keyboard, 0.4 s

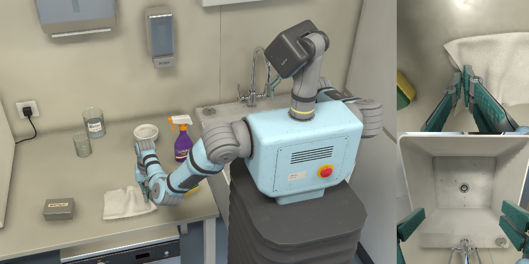R 335 952 1509, 0 100 0, -97 0 -24, 120. L -217 1197 1194, -5 100 -1, -99 -5 -15, 3. Camera 2077, -1 60 80, 100 2 0

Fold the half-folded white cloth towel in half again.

L> a7 r20 s1 x3
